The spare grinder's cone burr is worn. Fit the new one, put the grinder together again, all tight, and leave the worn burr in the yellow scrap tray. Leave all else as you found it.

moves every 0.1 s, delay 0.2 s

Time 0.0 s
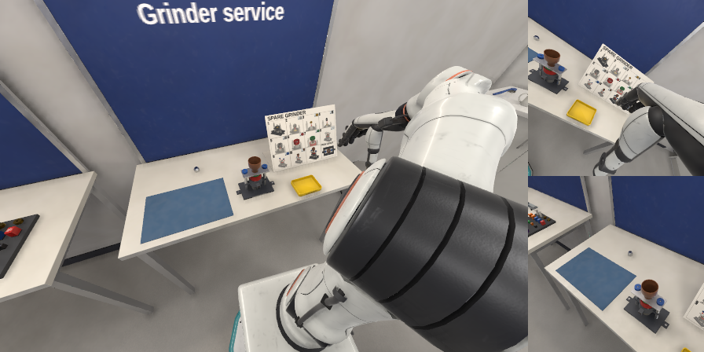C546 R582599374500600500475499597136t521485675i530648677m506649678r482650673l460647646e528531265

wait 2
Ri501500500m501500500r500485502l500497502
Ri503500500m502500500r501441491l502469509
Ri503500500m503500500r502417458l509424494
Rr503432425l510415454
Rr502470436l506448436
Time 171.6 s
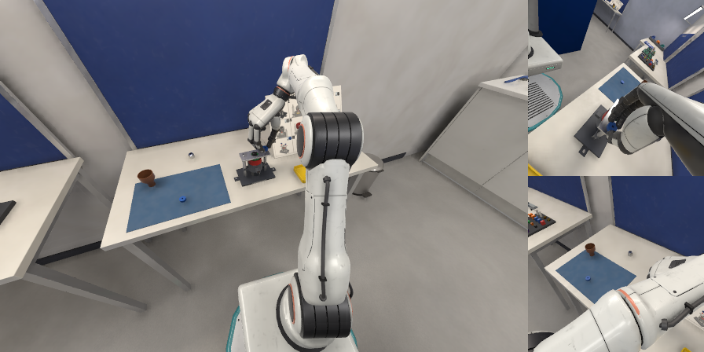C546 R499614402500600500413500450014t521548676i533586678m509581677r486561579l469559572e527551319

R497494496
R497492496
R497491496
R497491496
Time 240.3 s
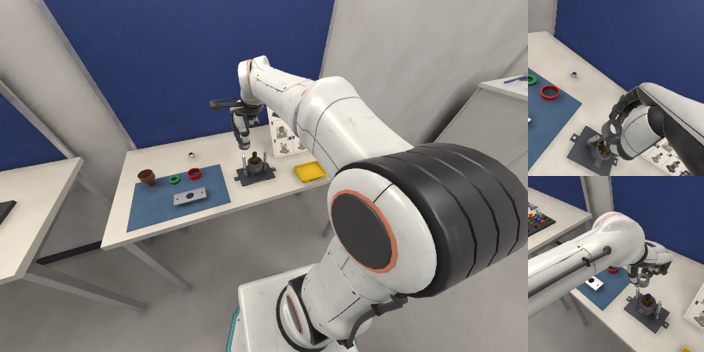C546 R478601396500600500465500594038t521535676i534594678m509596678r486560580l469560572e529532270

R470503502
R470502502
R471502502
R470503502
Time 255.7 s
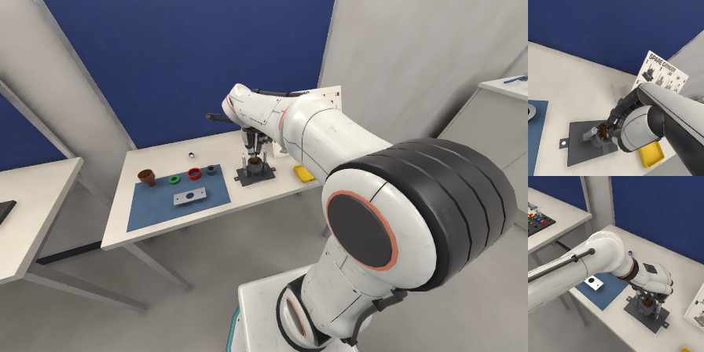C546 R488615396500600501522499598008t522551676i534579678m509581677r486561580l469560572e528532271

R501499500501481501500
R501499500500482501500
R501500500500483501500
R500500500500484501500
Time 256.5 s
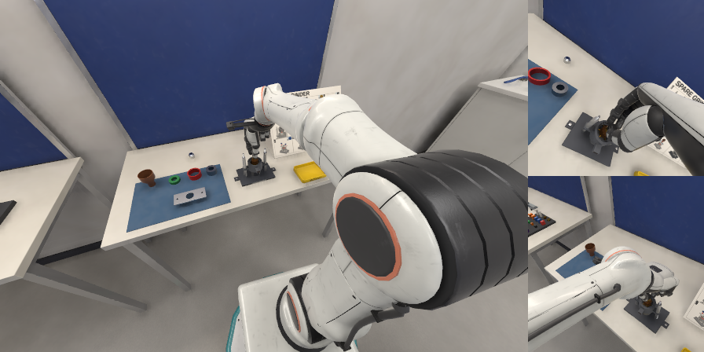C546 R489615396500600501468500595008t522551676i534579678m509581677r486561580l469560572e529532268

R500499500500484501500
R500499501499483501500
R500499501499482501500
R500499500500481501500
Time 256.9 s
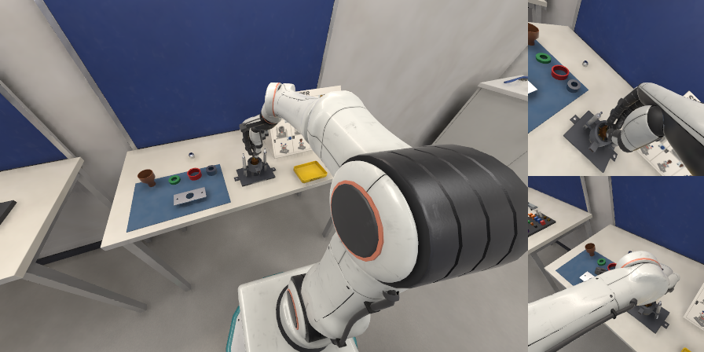C546 R489615396500600501445499584008t522551676i534579678m509581677r486561580l469560572e529532270

R499499500500480500500
R499499500499479500500
R499499500499479501500
R499499500499482501500t500526490
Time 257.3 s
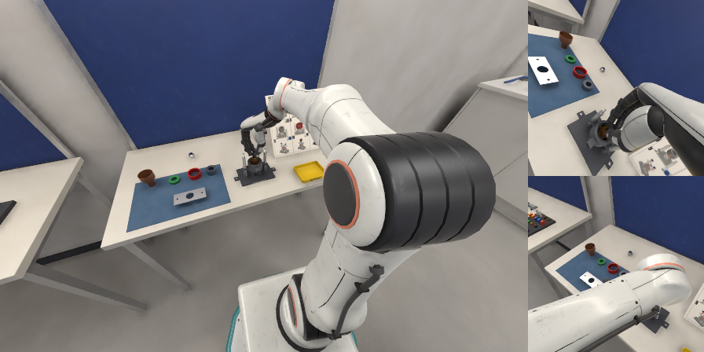C546 R489615396501600501424500565007t523551676i534579678m509581677r486561580l469560572e528532276

R499499500499487501500
hold
hold
hold
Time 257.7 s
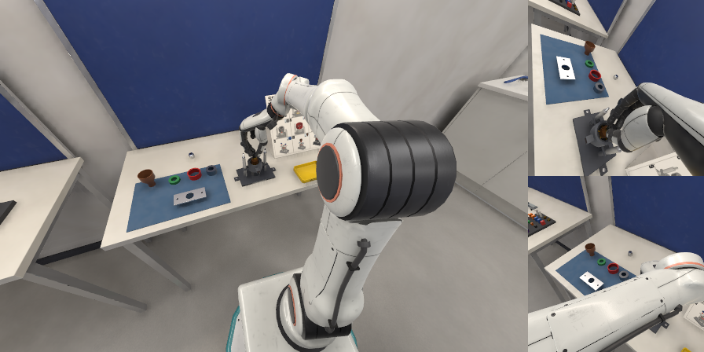C546 R489615396500600501411499545007t523551676i534579678m509581677r486561580l469560572e528533284

R499499500500495500500
R499499500500491500500
R499499500499490500500
R499499500499490500500
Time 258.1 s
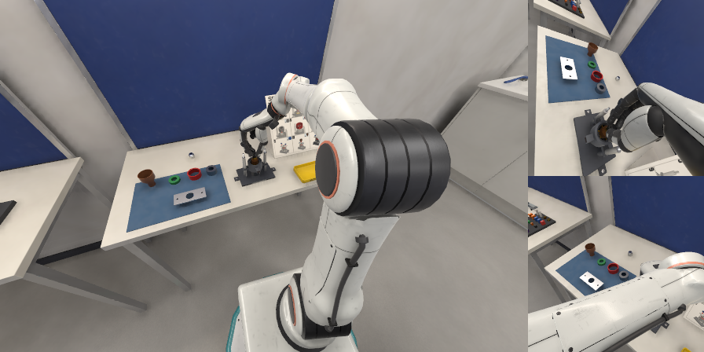C546 R489615396500600501409499542007t523551676i534579678m509581677r486561580l469560572e528534285

hold
hold
hold
Rt499514496i498494498m500495498
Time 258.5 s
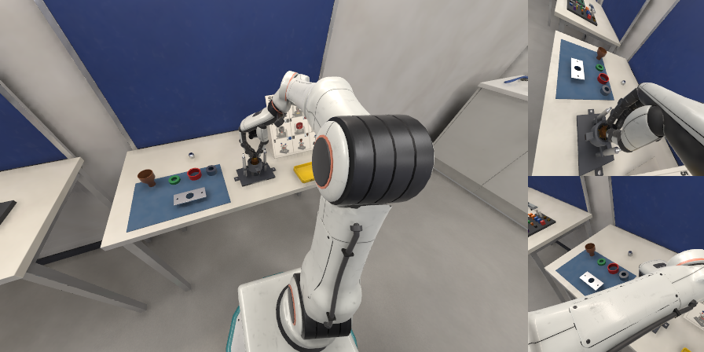C546 R489615396500600500405500531007t523551676i534579678m509581677r486561580l469560572e528535289

Rt501500500i500499500m500499500
Rt500499500i500501500m500501500
R499500499500499500500t500499500i500502500m500502500
R500500499t499499500i500503500m500503500
Rt500499500i500503500m500503500
Rt499495499i500507500m500506500r500500504l501498504
Rt498495499r500498505l500498504
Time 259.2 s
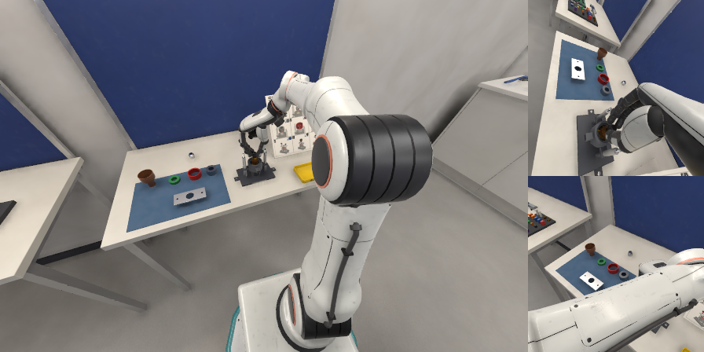C546 R489615396500600500405500530013t523547677i534582678m509583678r486561580l469560572e528535289

Ri499505500r500497510l501497508
Rt499500500l500499505
Rr500500505l500500504
Rr500500503l501500502
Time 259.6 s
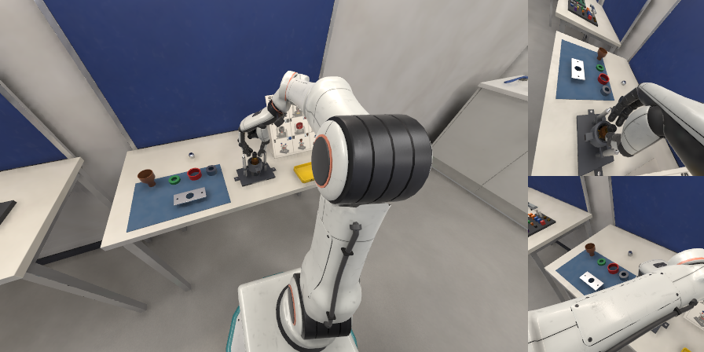C546 R489615396500600500405500530024t522543676i534588678m509588678r486559584l469557576e528535289

Rr500500503l501500502
Rl501500502
Rl500500502
Rr500499501l500499502
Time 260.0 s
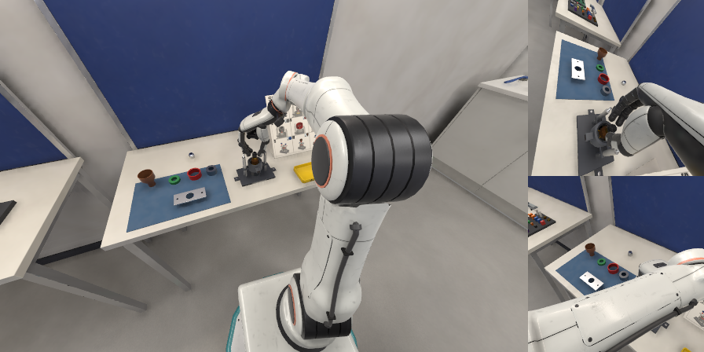C546 R489615396500600500405500530024t521543676i534589678m509589678r486558592l469556582e528535289

hold
R500499499
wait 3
R500500499500506500500
R500500499500513500500
R500499499500519501500
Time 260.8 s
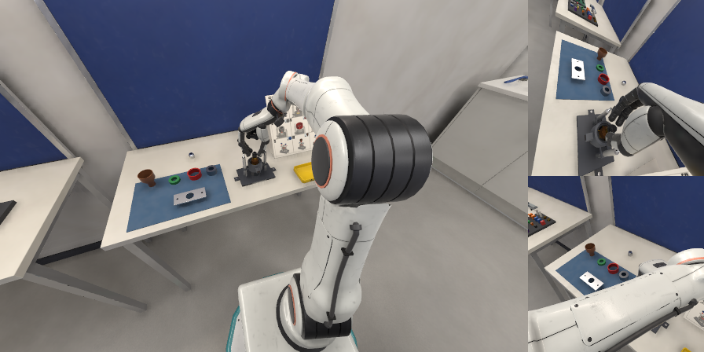C546 R489615396500600500405500530024t521543676i534589678m509589678r486557594l470555584e528535289

R500498499501524501500
R500498499501525500500
R500498499501524500500
R501499499501523500500
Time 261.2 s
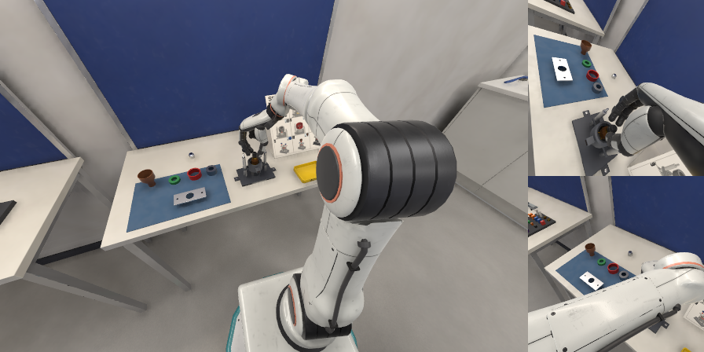C546 R489616396499600499413500550024t521543676i534589678m509589678r486557594l470555585e528533282

R501499499501521499500
R500499498501519499500
R500499498501518499500
R500499499501517500500
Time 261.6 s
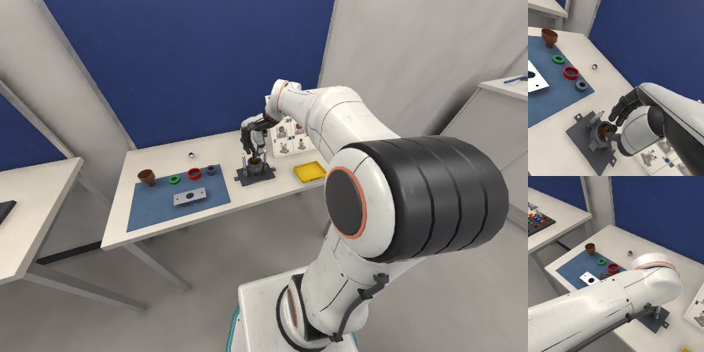C546 R488615396499600499439500579024t521543676i534589678m509589678r486557594l470555585e529532273

R500499500501516500500
R501499500501516499500
R501499499500516499500
R500500499500516499500
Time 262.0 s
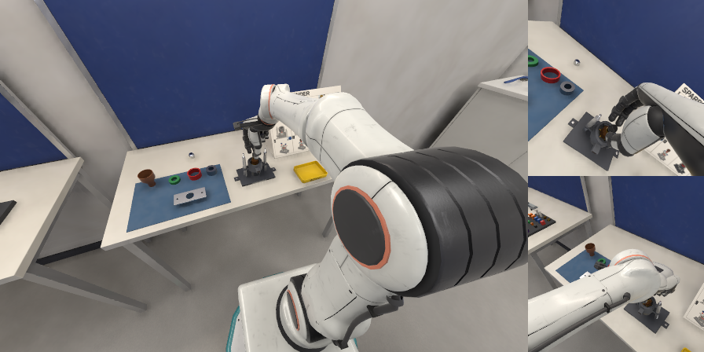C546 R488615396499600500462499593024t521543676i534589678m509589678r486557594l470555585e529532269

R500500499500516499500
R500499500501517499500
R500499500501519500500
R500500499500521500500
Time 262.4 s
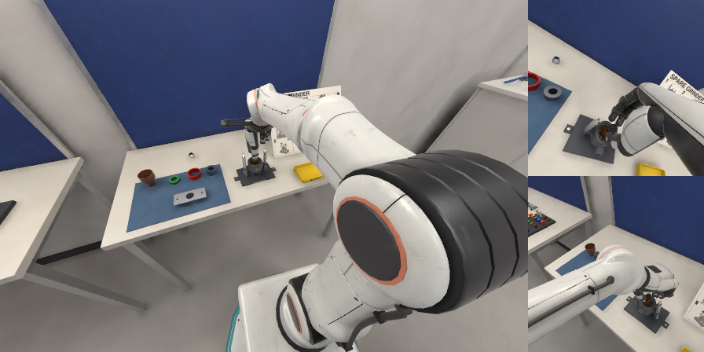C546 R488615396499600500486500599024t521543676i534589678m509589678r486557594l470555585e530532267

R500500499499523499500
R500500500499525499500
R501500500500525499500
R501500500500521499500
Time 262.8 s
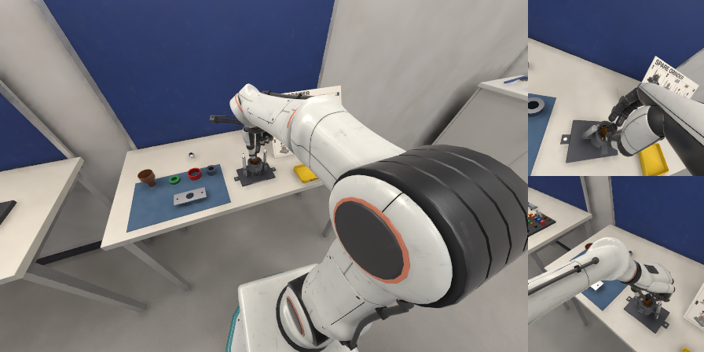C546 R488615396499600501518499598024t521543676i534589678m509589678r486557594l470555585e529532269

R501499499500515499500
R501500499499508499500
hold
hold
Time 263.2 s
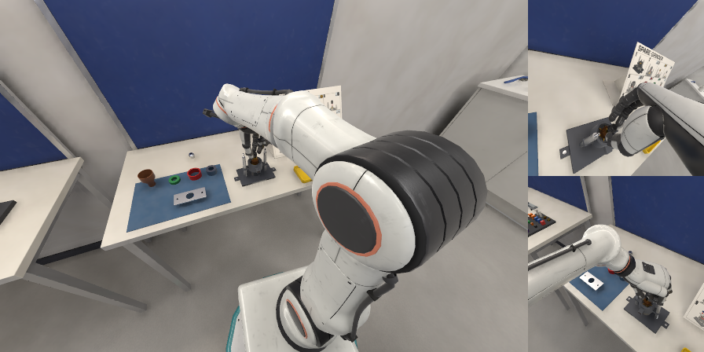C546 R488615397500600502547499588024t521544676i534589678m509589678r486557594l470555585e526532274

R500500499t500501500i500498500m500498500
Rt500504500i500496500m500495500
Ri500495500
Rt500503500i500495500m500495500
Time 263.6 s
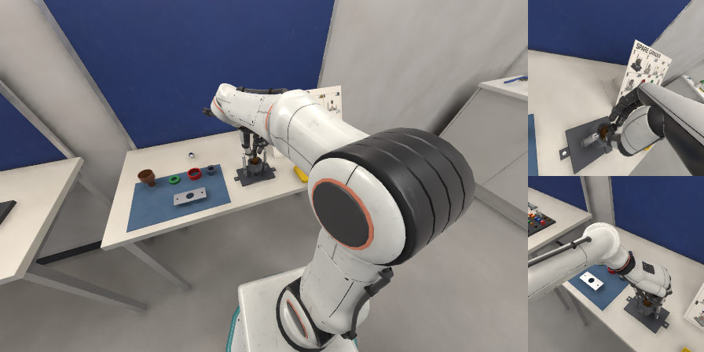C546 R488615397500600501549499587024t521544676i534589678m509588678r486557594l470555585e525532275

Rt500503500i500495500m500495500
Rt500503500i500495500m500501500
Rt500499500i500495500m500501499
R501500499500495500500t500504499i499498499m500496498r500500499
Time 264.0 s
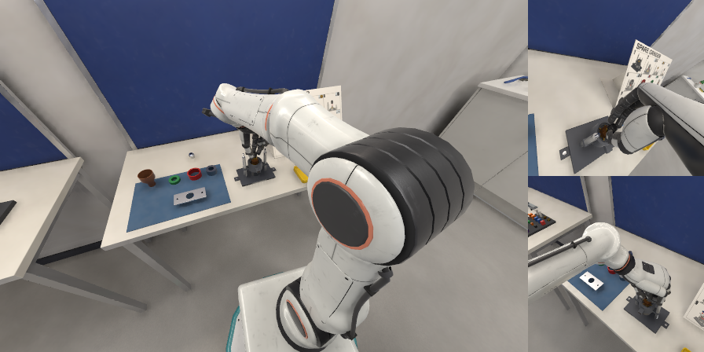C546 R488615396500600501549499587015t522547676i534583678m509584678r486557594l470555585e525532275

R501500499500488500500t501512496i498494497m500491497r500500496l501501497
R501499499500481500500t501516495i498493497m500490497l501501496
R501499499500475500500t501517495i499491497r500500496
R501499499500474501500t501519493i498490496m499490496r500500496l501501496
